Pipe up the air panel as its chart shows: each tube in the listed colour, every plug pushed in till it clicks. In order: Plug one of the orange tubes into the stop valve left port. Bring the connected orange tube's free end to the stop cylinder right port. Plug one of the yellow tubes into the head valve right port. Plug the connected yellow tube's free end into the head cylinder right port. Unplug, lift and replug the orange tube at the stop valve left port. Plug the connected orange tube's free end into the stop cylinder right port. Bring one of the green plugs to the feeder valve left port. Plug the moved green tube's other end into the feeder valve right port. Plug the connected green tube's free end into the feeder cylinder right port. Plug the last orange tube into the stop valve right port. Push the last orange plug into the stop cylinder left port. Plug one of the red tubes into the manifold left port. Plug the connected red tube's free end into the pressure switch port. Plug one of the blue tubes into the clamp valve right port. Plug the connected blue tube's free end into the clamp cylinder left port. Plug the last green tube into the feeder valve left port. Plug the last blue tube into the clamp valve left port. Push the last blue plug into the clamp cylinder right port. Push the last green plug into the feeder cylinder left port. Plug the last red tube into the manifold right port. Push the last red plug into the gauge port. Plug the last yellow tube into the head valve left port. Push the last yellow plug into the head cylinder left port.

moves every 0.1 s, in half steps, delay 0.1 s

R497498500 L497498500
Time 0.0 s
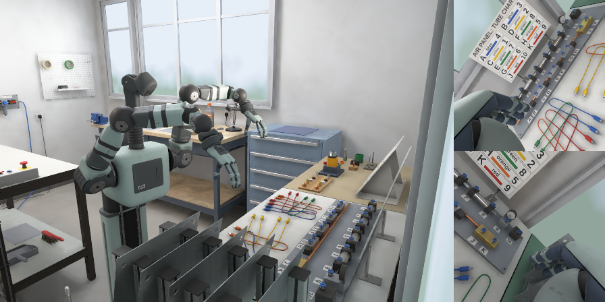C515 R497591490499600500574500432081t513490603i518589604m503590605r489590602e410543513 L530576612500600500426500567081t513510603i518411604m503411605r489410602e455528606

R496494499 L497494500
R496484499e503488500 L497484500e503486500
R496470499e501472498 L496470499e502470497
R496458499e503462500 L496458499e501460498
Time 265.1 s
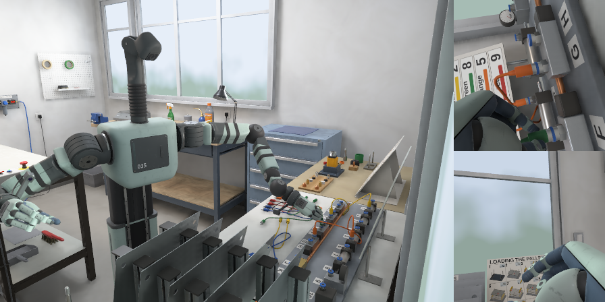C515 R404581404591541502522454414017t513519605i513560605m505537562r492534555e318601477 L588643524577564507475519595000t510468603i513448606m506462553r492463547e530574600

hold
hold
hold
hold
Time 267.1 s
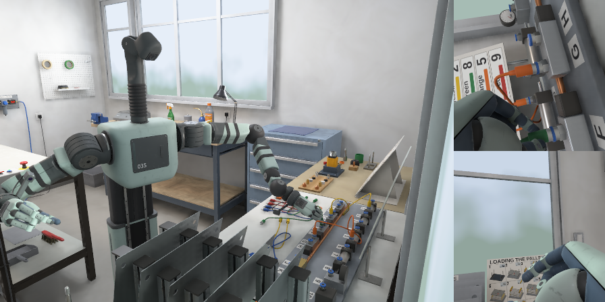C515 R404581405591541502522454414017t513519605i513560605m505537562r492534555e318600477 L588643524577564507475519595000t511467603i513448606m506462553r492463547e530574600

hold
hold
hold
hold
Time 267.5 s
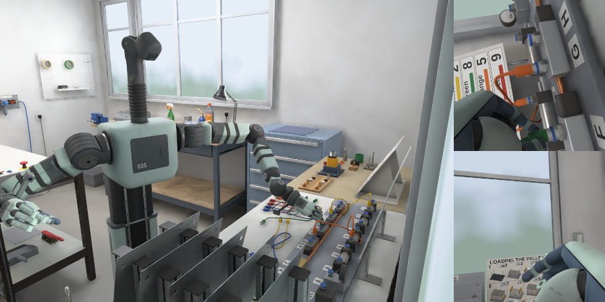C515 R404581405591541502522454414017t513519605i513560605m505537562r492534555e318600477 L588643524577564507475519595000t511467603i513448606m506462553r492463547e530574600

hold
hold
hold
hold
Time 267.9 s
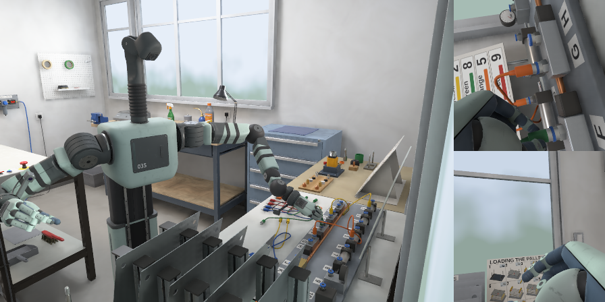C515 R404581405591541502522454414017t513519605i513560605m505537562r492534555e318600477 L588643524577564507475519595000t511467603i513448606m506462553r492463547e530574600

hold
hold
hold
hold
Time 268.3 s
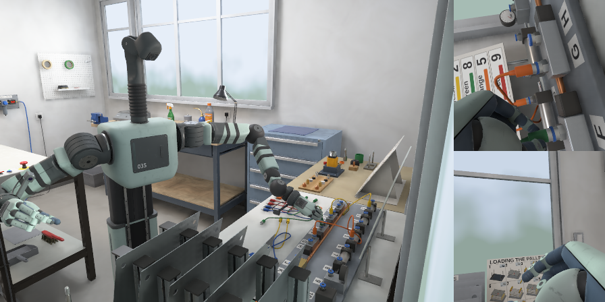C515 R404581405591541502522454414017t513519605i513560605m505537562r492534555e318600477 L588643524577564507475519595000t511467603i513448606m506462553r492463547e530574600

hold
hold
hold
Lt510475487
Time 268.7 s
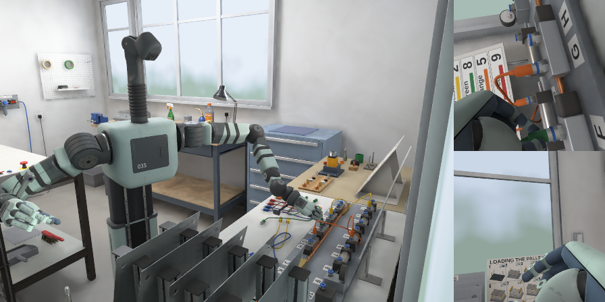C515 R404581405591541502522454414017t513519605i513560605m505537562r492534555e318600477 L588643524577564507475519595000t511467603i513448606m506462553r492463547e530574600

hold
hold
hold
hold
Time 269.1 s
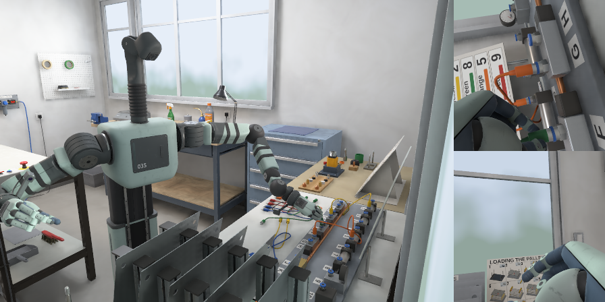C515 R404581405591541502522454414017t513519605i513560605m505537562r492534555e318600477 L588643524577564507475519595000t511467603i513448606m506462553r492463547e530574600

hold
hold
hold
hold
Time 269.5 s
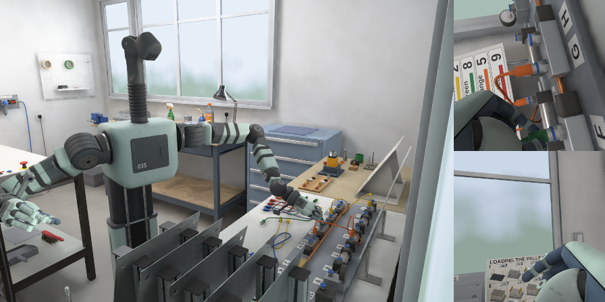C515 R404581405591541502522454414017t513519605i513560605m505537562r492534555e318600477 L588643524577564507475519595000t511467603i513448606m506462553r492463547e530574600

Lt511475488
hold
hold
hold
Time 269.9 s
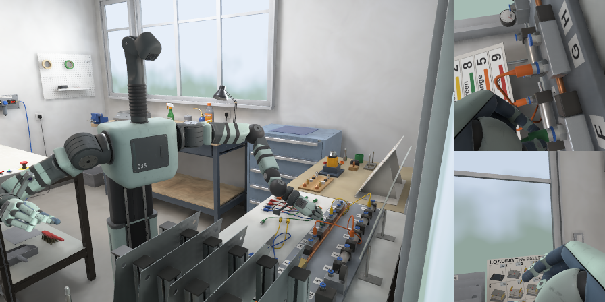C515 R404581405591541502522454414017t513519605i513560605m505537562r492534555e318600477 L588643524577564507475519595000t512468603i513448606m506462553r492463547e530574600

hold
hold
hold
hold
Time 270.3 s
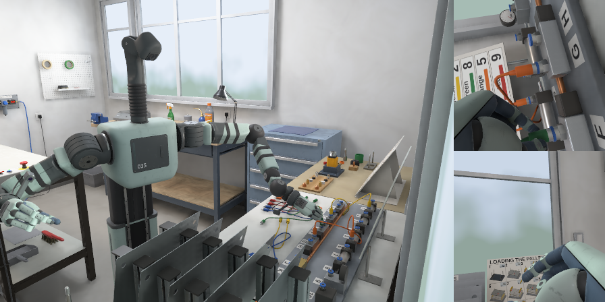C515 R404581405591541502522454414017t513519605i513560605m505537562r492534555e318600477 L588643524577564507475519595000t512468604i513448606m506462553r492463547e530574600

hold
hold
hold
hold
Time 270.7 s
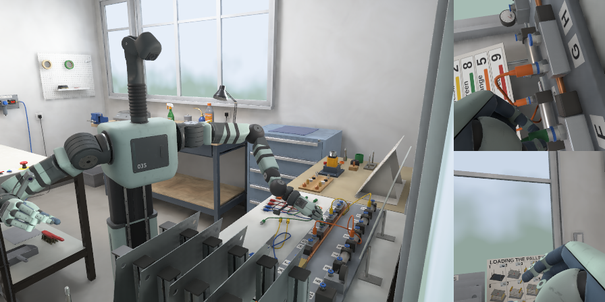C515 R404581405591541502522454414017t513519605i513560605m505537562r492534555e318600477 L588643524577564507475519595000t512468604i513448606m506462553r492463547e530574600

hold
hold
hold
hold
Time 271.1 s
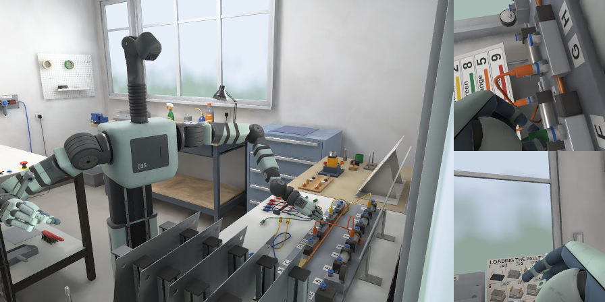C515 R404581405591541502522454414017t513519605i513560605m505537562r492534555e318600477 L588643524577564507475519595000t512468604i513448606m506462553r492463547e530574600

L499506504t506487495i503516494
L499500502t499500500i500501500
L502500501t500501500i500499500
L499498502
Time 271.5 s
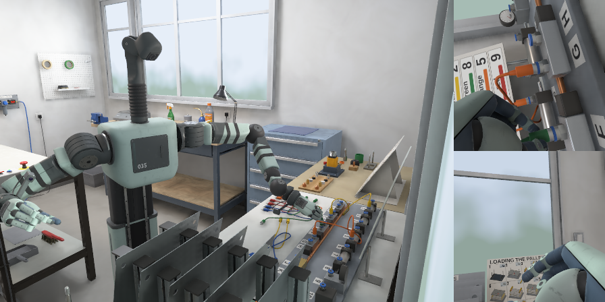C515 R405581405591541502522454414017t513519605i513560605m505537562r492534555e318601477 L588643524576564508475518595001t512469604i513447606m506462553r492463547e529573600

L492492501t501500500i500500499
L480482500t501501500i500500499
L467464497t501505500i500496500
L460452497499500502500t501510500i500493500m500500502r500501504
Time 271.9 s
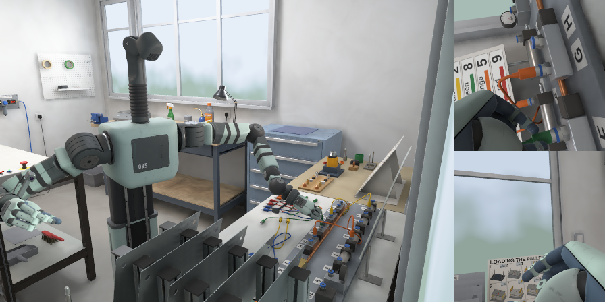C515 R405581405591541502522454414017t513519605i513560605m505537562r492534555e318601477 L586641524576564508475518595003t512470604i513446605m506462553r492463547e529573602

L466442499492498511500t501510500m500500505r500503505
L477438500483496522500i500498500m500499506r500502506
L484438505480496530500m500500505r500501504
L483442512480496530500i500501500m500500504r500500503
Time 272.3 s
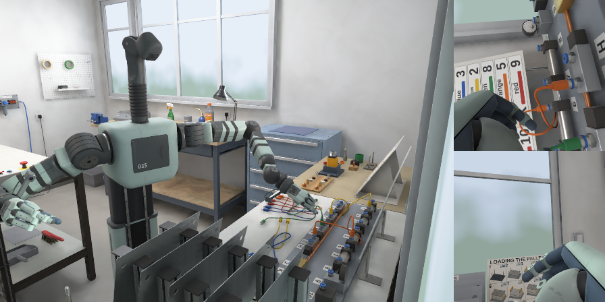C515 R405581405591541502522454414017t513519605i513560605m505537562r492534555e318601477 L579630523570571504472522594016t513480604i513439606m506462557r492466552e525571609

L477458527480494530500m500501503
L467476540481494531500
L464494548481494531500r500500501e460508545
L462506549481492531500t500500501m499500501
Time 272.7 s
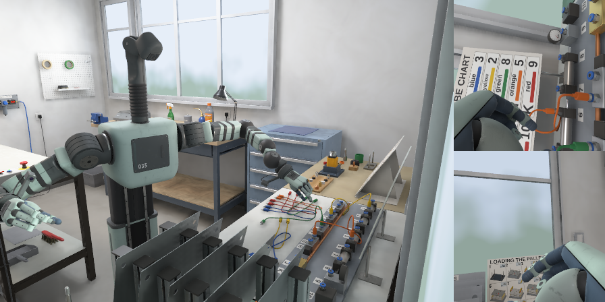C515 R405581405591541502522454414017t513519605i513560605m505537562r492534555e318601477 L573621528552585495463528588016t513481604i513440606m506463561r492466555e518571619

L464514550483492532500
L466514547483492532500m500500501
L466518547481492531500
L466518547481492531500
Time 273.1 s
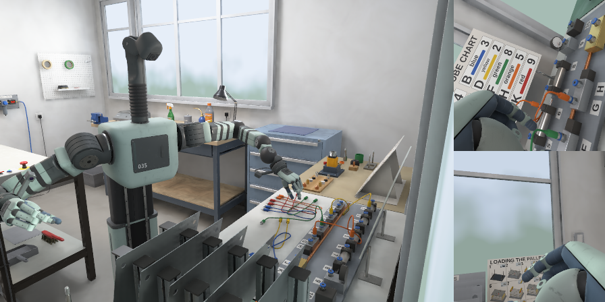C515 R405581405591541502522454414017t513519605i513560605m505537562r492534555e318601477 L564624538531594485450529582016t513481605i513440606m505463562r492466556e509574629

L465518549483492532500
L465518549483490532500
L465520549483490532500
L465522549483492532500
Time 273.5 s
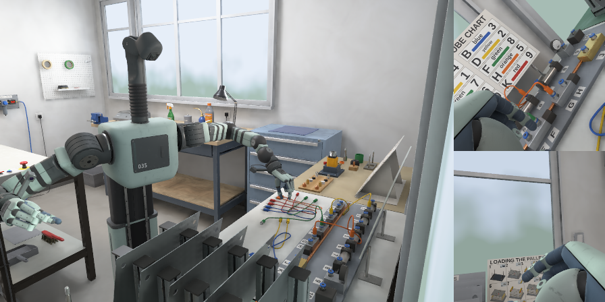C515 R405581405591541502522454414017t513519605i513560605m505537562r492534555e318600477 L556628548509596473438527574016t513481605i513440606m506463562r492466556e498576636

L466526547483492532500
L469530544483490532500
L471536541483490532500
L476542537483492532500
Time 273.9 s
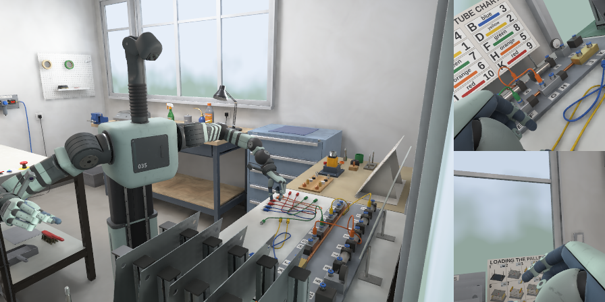C515 R405581405591541502522454414017t513519605i513560605m505537562r492534555e318600477 L548634558488591461428519566016t513481605i513440606m506463562r492466556e488578640

L481550531483492532500
L486554525484492531500
L492552517487492527500
L496546509489492524500
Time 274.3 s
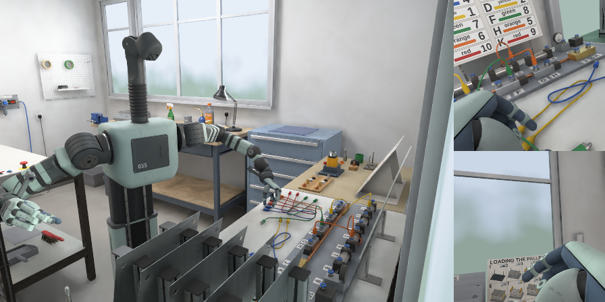C515 R405581405591541502522454414017t513519605i513560605m505537562r492534555e318601477 L543644564470580448420509560016t513481605i513440606m506463562r492466556e486581641

L498528503
L500508500498500503500
hold
L499498502500500500500
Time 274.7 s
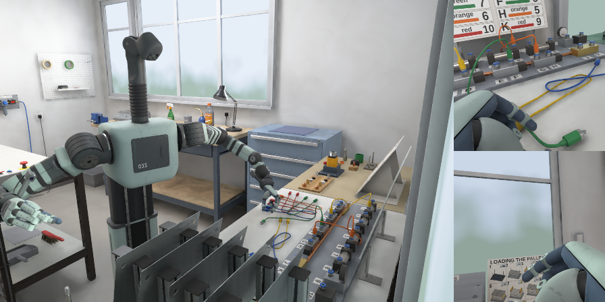C515 R405581405591541502522454414017t513519605i513560605m505537562r492534555e318600477 L543651565463573443418503557016t513481605i513440606m506463562r492466556e488583639

hold
hold
hold
hold
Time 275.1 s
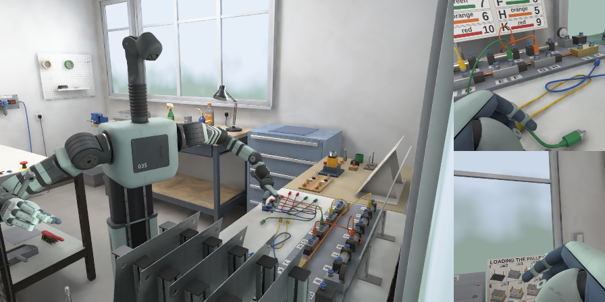C515 R405581405591541502522454414017t513519605i513560605m505537562r492534555e318601477 L542650565463573443418503557016t513481605i513440606m506463562r492466556e488583639

hold
hold
L485506476500496500500t500498500i500502500
L474514455500492500500t500496499i500503499
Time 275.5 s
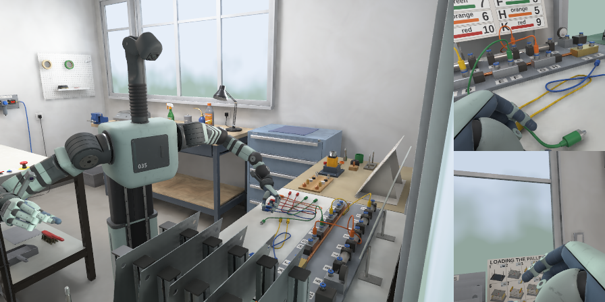C515 R405581405591541502522454414017t513519605i513560605m505537562r492534555e318601477 L542650565463573443418503557016t513481605i513440606m506463562r492466556e488583639

L475524453500490500500t501489498i501510498m500500499r500500499e488530496
L480534464500490500500t500497499i500502499m499500500r500501500
L489530482500494500500t501493498i501507498m500500499r500500499
L496522495t499505501i499497501m500500501r500500501
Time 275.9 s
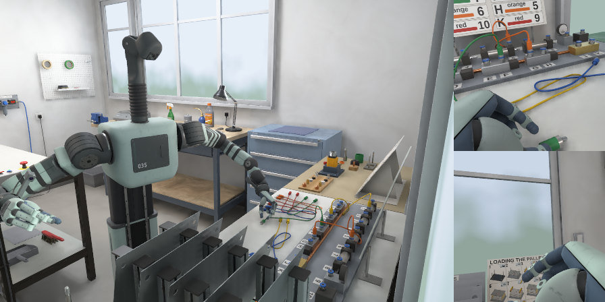C515 R405581405591541502522454414017t513519605i513560605m505537562r492534555e318600477 L538656556467573441414503551006t513473604i513447604m505463562r492466555e486589638

L499512502
hold
hold
Lt498504501i500499500
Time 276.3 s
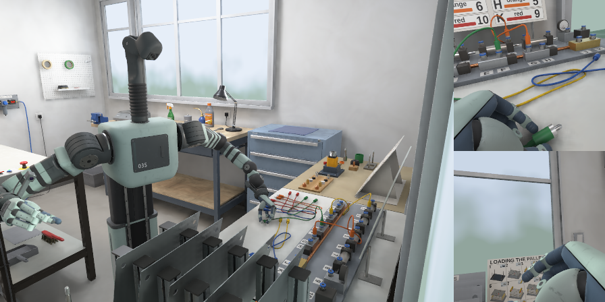C515 R405581405591541502522454414017t513519605i513560605m505537562r492534555e318600477 L537658555467573440414503551009t514475604i513444605m505463563r492466556e487590638

L499502502t498505501
hold
hold
Lt497505500
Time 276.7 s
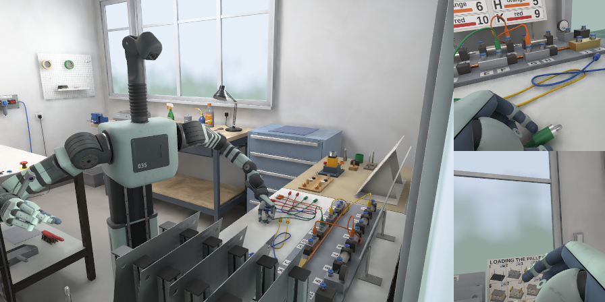C515 R405581405591541502522454414017t513519605i513560605m505537562r492534555e318600477 L537658555467573440414503551010t514476604i513443605m505463563r492466556e487590638

hold
hold
L499502502t496504501
L499502502499498502500t496504501
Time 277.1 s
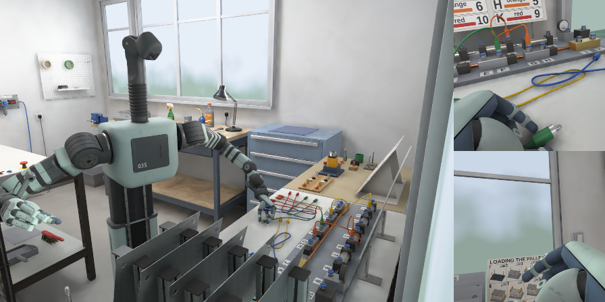C515 R405581405591541502522454414017t513519605i513560605m505537562r492534555e318600477 L537658555467573440414503551012t514478604i513443605m505463563r492466556e487590638

L500504503494498505500
L500508503487496507500
L499510504483496509500t496503500
L498512503484496511500
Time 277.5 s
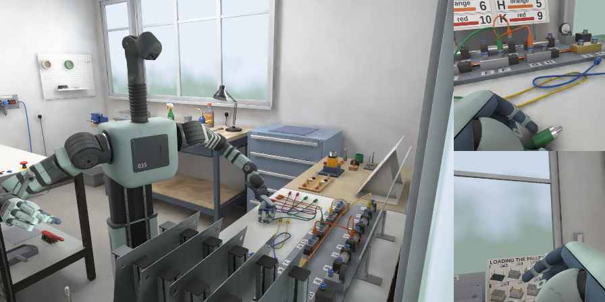C515 R405581405591541502522454414017t513519605i513560605m505537562r492534555e318600477 L538658555466569436413503549013t513479605i513443605m505463563r492466556e486592637

L499510502491498506500r500500499
Lt495502500
hold
Lt495501500
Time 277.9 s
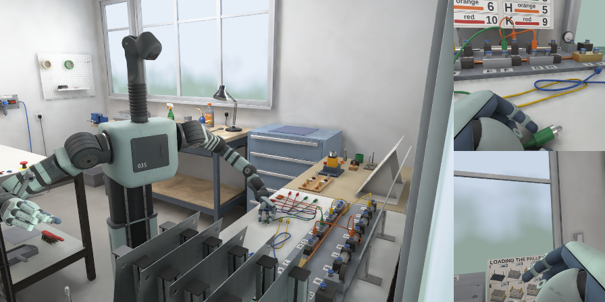C515 R405581405591541502522454414017t513519605i513560605m505537562r492534555e318600477 L538659555465562430412503547014t514480605i513443605m505463563r492466555e485594637

Lt495500500
Lt494500500
Lt495500500
Lt498496500i500503500
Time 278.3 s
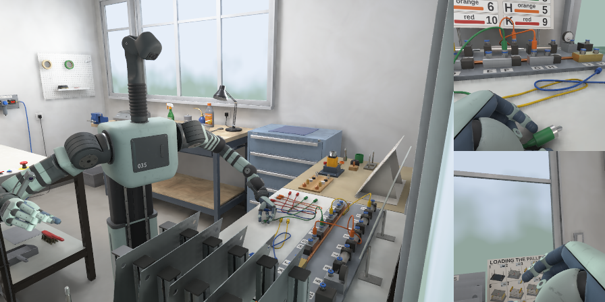C515 R404581405591541502522454414017t513519605i513560605m505537562r492534555e318600477 L538658555465562430412503547014t514480605i513443605m505463563r492466555e485594637

Lt499494500i500504500
Li500504500
Lt498494499i500504500
Lt497494499i500505500
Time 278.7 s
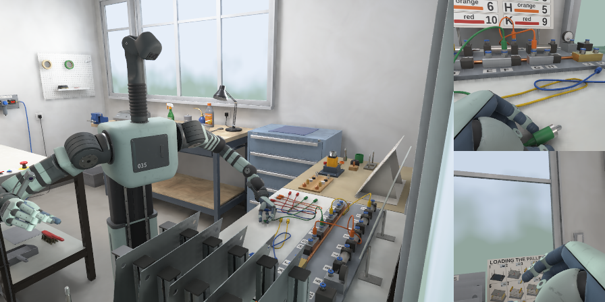C515 R405581405591541502522454414017t513519605i513560605m505537562r492534555e318600477 L538659555465563430412503547009t515476605i513446605m505463563r492466555e485594637

Lt498494499
Li501506500
Lt499495498i501507498m500500499
Lt499488496i502513495m500500497r500500498
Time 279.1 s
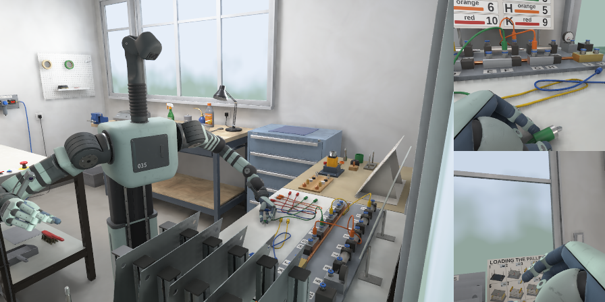C515 R405581405591541502522454414017t513519605i513560605m505537562r492534555e318600477 L538659555465563430412503547003t514472605i513449606m505463563r492466555e485594637

Lt500482494i503520492
Lt500481494m500500497r500500497
Li503518493m500500497
Lr500500498
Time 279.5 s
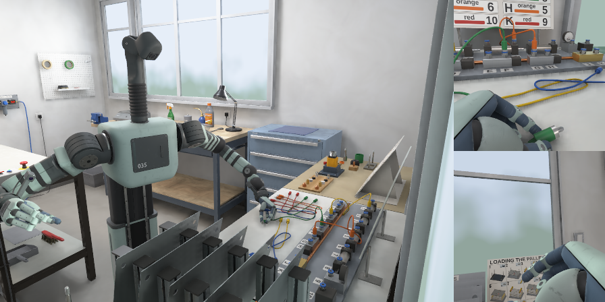C515 R405581405591541502522454414017t513519605i513560605m505537562r492534555e318600477 L538659555465563430412503547002t515472605i515451606m505463560r492466553e485594637

hold
Lm500500497r500500498
hold
hold
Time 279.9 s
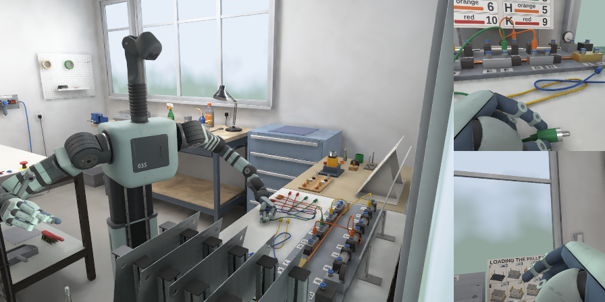C515 R405581405591541502522454414017t513519605i513560605m505537562r492534555e318600477 L538659555465563430412503547001t515471605i524453606m505463557r491466552e485594637

Lm500500498r500500498
hold
hold
Lt500482493m500499499r500499498
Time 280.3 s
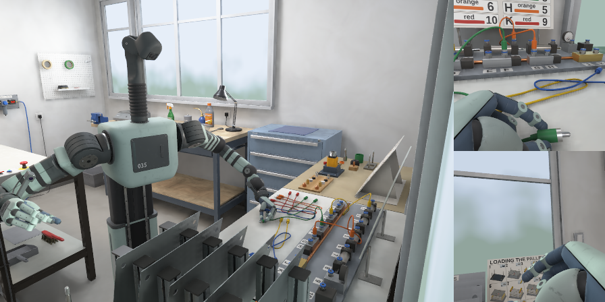C515 R405581405591541502522454414017t513519605i513560605m505537562r492534555e318600477 L538659555465562430412503547001t514471605i524453606m505463554r491466550e485594637

L500500500500500500500
hold
L502502501r500499498
hold
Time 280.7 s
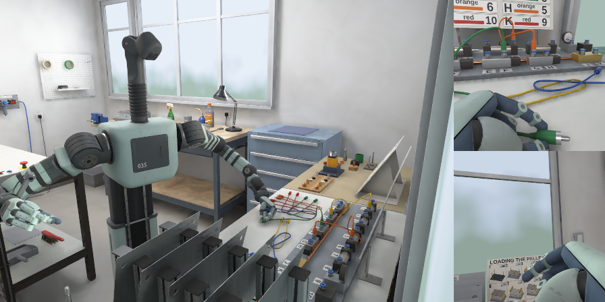C515 R405581405591541502522454414017t513519605i513560605m505537562r492534555e318600477 L537658555465562430412503548000t513470604i524453606m505462553r491465548e485594637

L502500501
hold
hold
hold
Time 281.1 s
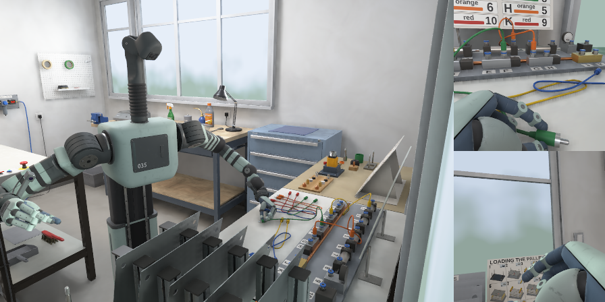C515 R405581405591541502522454414017t513519605i513560605m505537562r492534555e318600477 L538658555465562430412503547000t511469604i524453606m505462553r491464547e485594637

hold
Lt503486495i492514494r500500501
Lt503496498i492506497m500501504r500501504
Lt502508500i492495499m500501507r500500505
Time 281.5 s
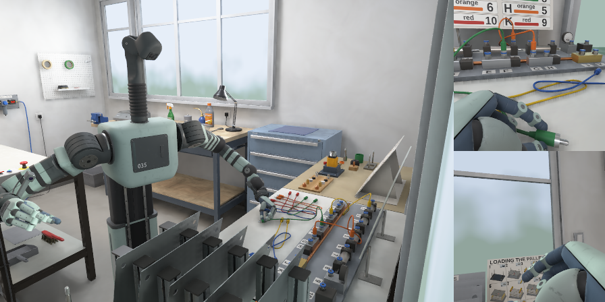C515 R405581405591541502522454414017t513519605i513560605m505537562r492534555e318600477 L538658555465562430412503547000t511469604i522452606m505462553r491464547e485594637

Lt502511500i498491499m500500506r500502507
Lt501511500i498490499m500500505r500502506
Lt500510501i497492500m500500504r500501504
Lt500507501i498497500
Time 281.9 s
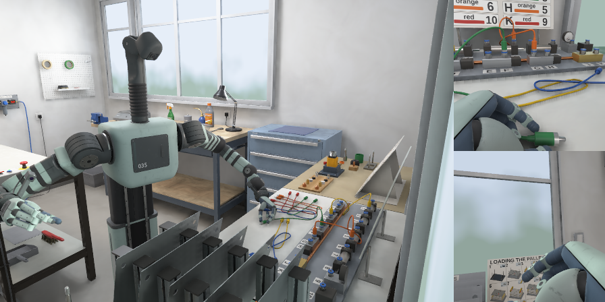C515 R405581405591541502522454414017t513519605i513560605m505537562r492534555e318600477 L538658555465562430412503547015t513480604i514441605m505463561r491466555e485594637

Li499500500
Lt499502500
hold
Lt499500500
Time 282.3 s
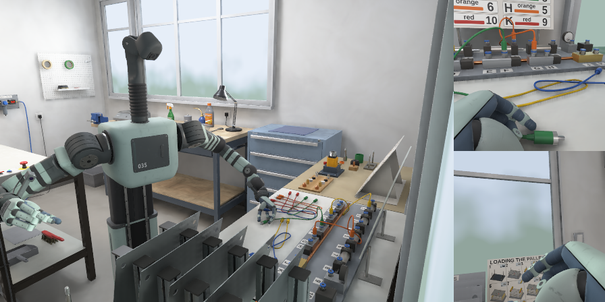C515 R405581405591541502522454414017t513519605i513560605m505537562r492534555e318600477 L538658555465562430412503547020t513485605i512440605m505463563r491466556e485594637

Lt499499500
L499496504503500500500t499498500
L500486507507502498500t499497500
L504476518509504494500
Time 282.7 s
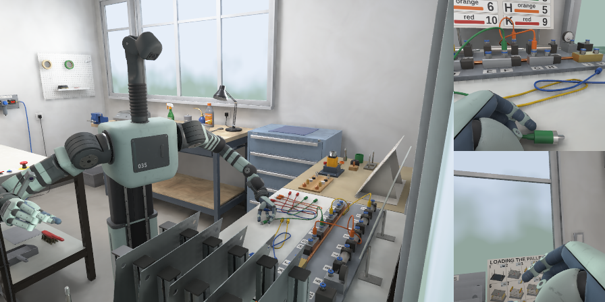C515 R405581405591541502522454414017t513519605i513560605m505537562r492534555e318600477 L538658555465563431412503547020t513484605i512440605m505463563r491466556e485593637

L512470534512504494500t500498500
L515468539512502494500
L514476538510502493500
L509486527508502493500
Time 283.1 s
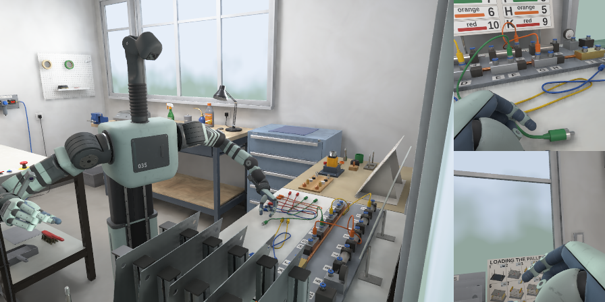C515 R405581405591541502522454414017t513519605i513560605m505537562r492534555e318600477 L540652561466570437413502549017t512481605i512440605m505463563r491466556e485586640

hold
L500498503
hold
hold
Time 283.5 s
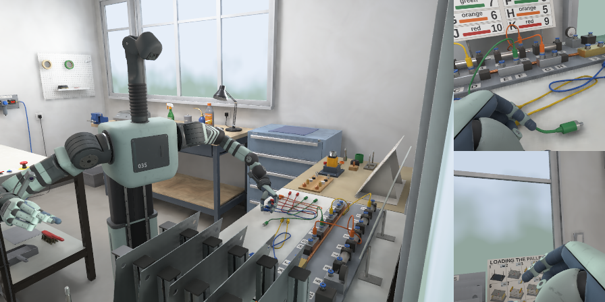C515 R405581405591541502522454414017t513519605i513560605m505537562r492534555e318600477 L541651565468573440414503550017t513481605i512440605m505463563r491466556e484584640

hold
hold
L500502500
hold
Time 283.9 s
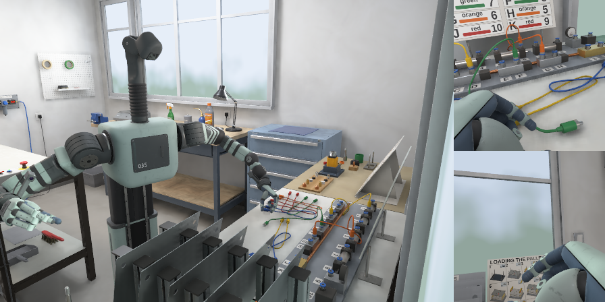C515 R405581405591541502522454414017t513519605i513560605m505537562r492534555e318600477 L541651565468573440414503550017t513481605i512440605m505463563r491466556e484584640

hold
hold
hold
hold
